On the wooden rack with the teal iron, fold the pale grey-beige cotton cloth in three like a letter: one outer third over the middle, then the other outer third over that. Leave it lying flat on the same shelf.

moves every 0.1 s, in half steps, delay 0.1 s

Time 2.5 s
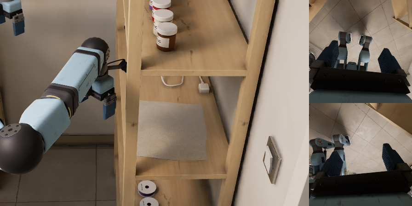C536 R473722543500600500577500436094e444676447 L389721649500600500577500436094e308717690

hold
R499502502
R502510509504500495500
R504524522508502488500e508522502
R505540535514504481500e512536503
R504548547521502477500e514548502
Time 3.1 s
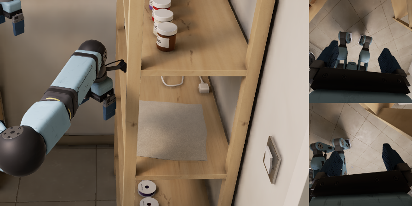C536 R474726546507600504576498435094e445678448 L389721649500600500577500436094e308717690

R499550558530502473500e513558499
R493546564537502471500e509566496
R485538569543500470500e506576493
R475526568551498473500e497580487
R467512561554496476500
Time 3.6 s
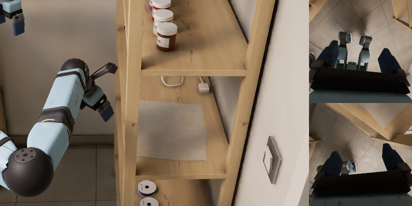C536 R472738563532588535574500433094e448693448 L389721649500600500577500436094e308717690

R458496553553494479500e487574480
R455488544550492483500e481566480
R456484531543492487500e479556478
R461480520536492491500e480542482
R470484512524492494500e484532483
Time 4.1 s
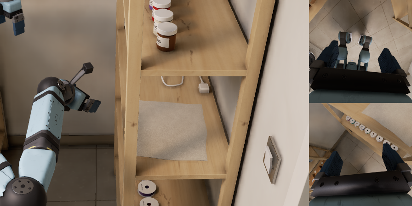C536 R461736575541558571579516441094e444710443 L389721649500600500577500436094e308716690

R481490507514494495500e490518491
R491496502507498498500e495508495
Re498502499
hold
hold
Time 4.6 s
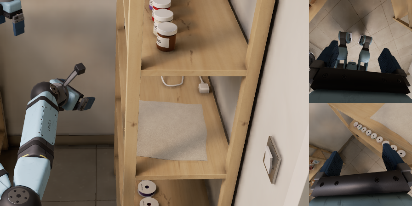C536 R457734576540550577581519445094e442715440 L389721649500600500577500436094e308717690

hold
Re498516501
R502500501e495536503
Re493548504
Re490560506
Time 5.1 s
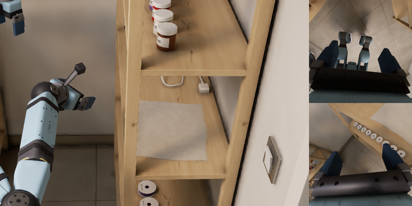C536 R458734576540550577582519445094e441718441 L389721649500600500577500436094e308717690

Re487570511
Re486580515
Re482586520
Re478590527
Re476590533
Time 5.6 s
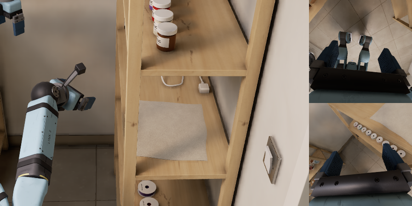C536 R458734576540550577582519445094e438738444 L389721649500600500577500436094e308717690

Re473592538
Re471590546
Re469588552
Re468584557
Re465580561
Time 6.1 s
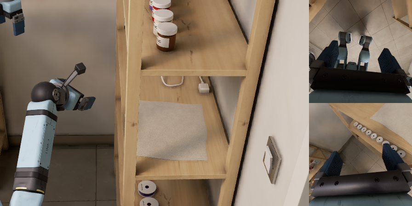C536 R458734576540550577582519446094e430763455 L389721649500600500577500436094e308717690

Re463576567
Re463572573
Re462566577
Re461560581
Re460554584
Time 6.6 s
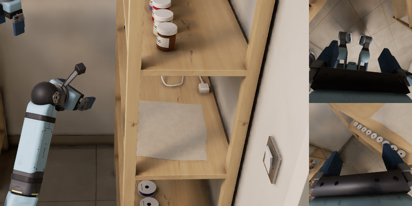C536 R458734576540550577582519446094e420784474 L389721649500600500577500436094e308717690

Re460548586
Re459542590
Re458536592
Re460528593
Re465520582
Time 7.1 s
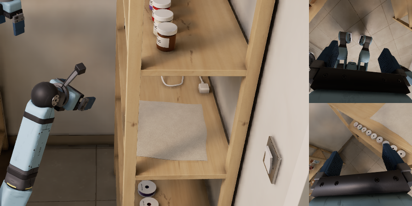C536 R458734576540550577582519446094e408796498 L389721649500600500577500436094e308717690

hold
hold
hold
R502502507498502501500
R508506515496504505495
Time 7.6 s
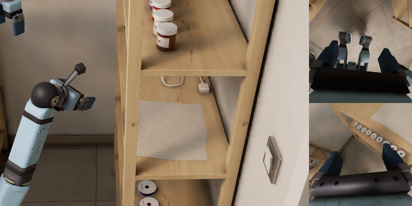C536 R458734576540550577581519445094e404799509 L389721649500600500577500436094e308717690

R518512526493508511500e513494527
R525518538490514514491
R530524548487516517500
R536526551485518519496
R538528552485518519500
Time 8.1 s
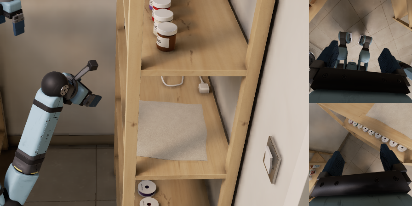C536 R464739586541562567572523435081e408797516 L389721649500600500577500436094e308717690

R538528550484518520495
R539528548486520521500
R541526547486520519495
R546526544484518520500
R549524540484520520495
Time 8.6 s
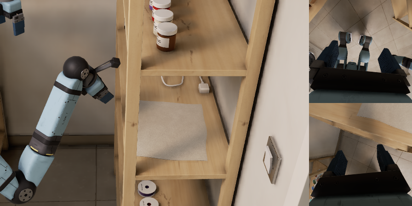C536 R475747600538578549554525419071e416790529 L389721649500600500577500436094e308717690

R549524540484520520500
R550522539484520520495
R553522535484520520500
R554520531484520520497
R548518528486518519500
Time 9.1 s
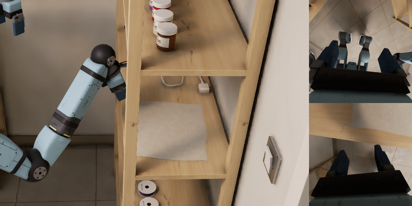C536 R490753610528591529532520407058e425780543 L389721649500600500577500436094e308717690

R541516524488516515500
R529510516491510512500
R518504509496506507500
R509502505
R504500501500500500503
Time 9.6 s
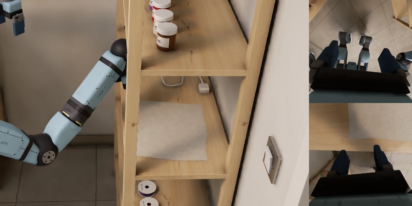C536 R498756615519596518520514403058e430771551 L389721649500600500577500436094e308717690

hold
hold
R498500499500500500495
hold
R500500500
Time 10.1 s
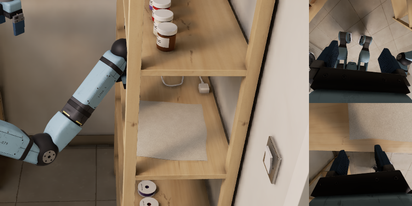C536 R498756615519596518520514403058e431771551 L389721649500600500577500436094e308717690

hold
hold
R506500502500502500500
R512502503499502502500
R520504503497504503503
R528506505495506505495
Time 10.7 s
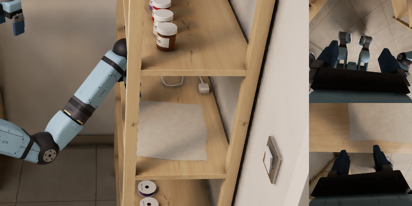C536 R500757616519597517519514403056e431770552 L389721649500600500577500436094e308717690

R540506507493508509500
R548506507493508511489
R549508509493510511500
R549512509491510510497
R549516509491510510500
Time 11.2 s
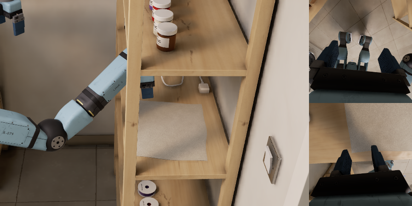C536 R512759618511599509509508401045e437760556 L389721649500600500577500436094e308717690

R547518509493510511500
R543522508493510509500
R540528507494508507496
R538534506495506505500
R533538507497504503500
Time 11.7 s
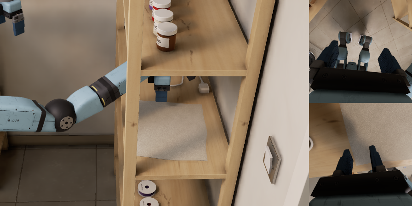C536 R524766620502600502500502400041e444745561 L389721649500600500577500436094e308717690

R526534505499502502500
R518528503499502502500
R512520503
R507510504
R504504501
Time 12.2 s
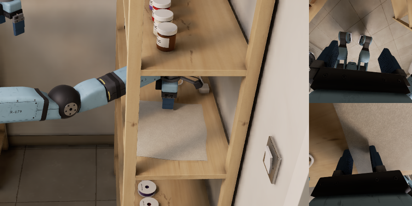C536 R530773621500600500498500400041e447733564 L389721649500600500577500436094e308717690

hold
R500500500
hold
hold
R500504500
R500508500
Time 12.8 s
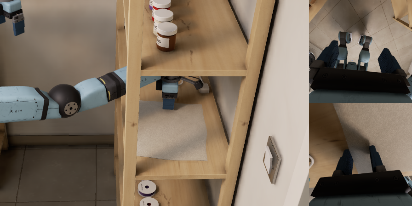C536 R530773621500600500498500400041e447733564 L389721649500600500577500436094e308717690

R500510500
R500508500
hold
R501502498
R501502498500500500497
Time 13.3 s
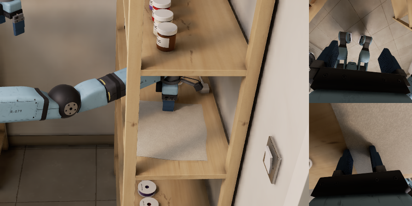C536 R530775621500600500498500400041e447733564 L389721649500600500577500436094e308717690

hold
hold
hold
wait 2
R500504500500500500496
hold
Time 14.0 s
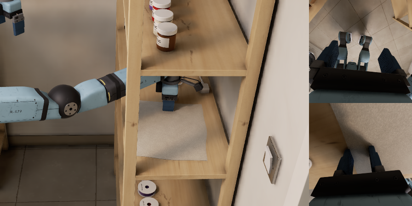C536 R530775621500600500498500400034e447733564 L389721649500600500577500436094e308717690

R499506498500500500495
R499506496
R500504494499500502494
R500504494
R502504494500500500496
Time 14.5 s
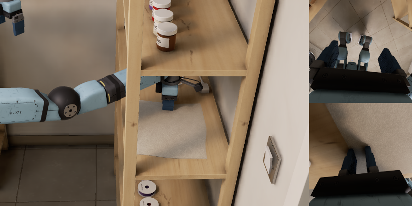C536 R530775620500600500498500400024e447734563 L389721649500600500577500436094e308717690

R502504494
R499504496500500500494
R499504496
R501504496500500500496
R502504494
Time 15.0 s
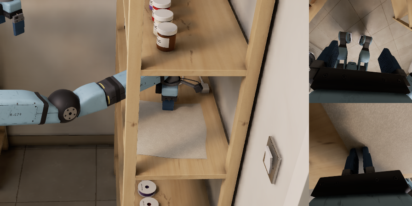C536 R530775619500600500498500400010e447736562 L389721649500600500577500436094e308717690

R501504496498500499497
R501504496
R499504496500500500495
R500504494
R502504494
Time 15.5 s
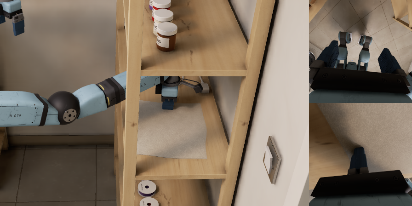C536 R530775618501600500499500400000e447738562 L389721649500600500577500436094e308717690

R502504494
hold
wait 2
R501500498
R501494498
R501490498
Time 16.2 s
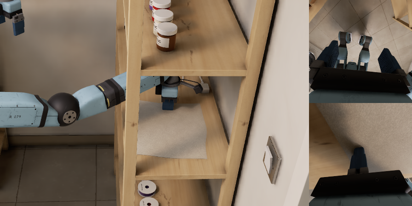C536 R530775617501600500499500400000e447739561 L389721649500600500577500436094e308717690

R501484496
R501484496
R501488496
hold
R500500500
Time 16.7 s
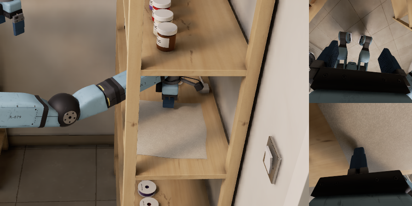C536 R530772616501600500499500400000e447739561 L389721649500600500577500436094e308717690

hold
hold
R500500500500504500514
R499498502500510500524
R499496504500518500500
R499496504500526500519
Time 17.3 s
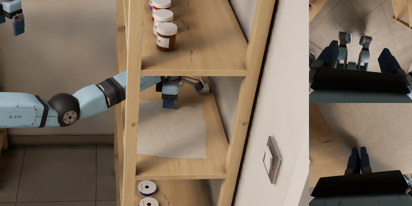C536 R530772616501600500495500400017e447738561 L389721649500600500577500436094e308717690

R498498506500532500500
R500498508500536500512
R500498508500536500500
R498498508500536500512
R498498506500536500500
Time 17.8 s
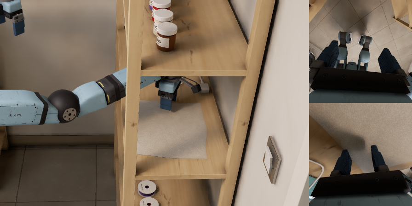C536 R530771618500600500465500406048e447737563 L389721649500600500577500436094e308717690

R500498506500536500512
R500498506500538500500
R500500506500538500500
R500502506500536500500
R500502506500536500500
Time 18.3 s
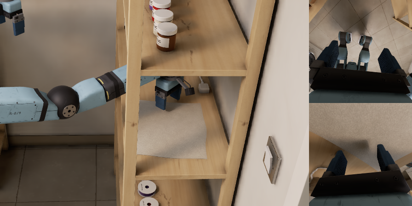C536 R529771620500600500434500425072e446734565 L389721649500600500577500436094e308717690

R500502506500536500500
R500502506500536500500
R500502508500536500500
R500504508500536500500
R500506506500536500500
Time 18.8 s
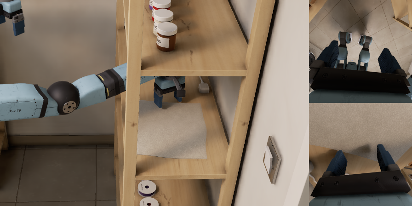C536 R529771622500600500412500452072e446731567 L389721649500600500577500436094e308717690

R500506506500538500500
R500506506500538500500
R498506506500536500500
R498506506501532498500
R498504506501528498500
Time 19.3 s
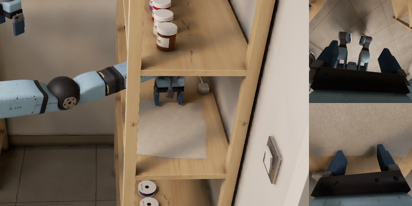C536 R529773623499600500401499486072e446728568 L389721649500600500577500436094e308717690

R501504504500520500500
R501502502500512500500
hold
hold
hold
